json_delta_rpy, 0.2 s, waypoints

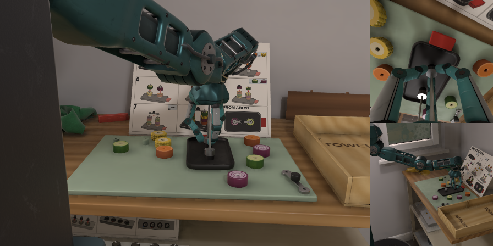R 609 -203 44, 0 0 -100, -19 -98 0, 19, tips 0 -18 152, 16 9 152, -15 9 152. Camera -232 -166 331, 96 3 -28, 3 -100 0

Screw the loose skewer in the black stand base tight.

{"arm": {"position": {"x": 0.4, "y": -0.3, "z": 0.1}, "rotation": {"roll": 0.0, "pitch": 0.0, "yaw": -13.5}, "grip": 0.03, "thumb": {"thumb_x": 0.0, "thumb_y": 11.7, "thumb_z": -5.8}, "index": {"index_x": -14.8, "index_y": -8.9, "index_z": -7.9}, "middle": {"middle_x": 13.9, "middle_y": -7.9, "middle_z": -7.8}}}
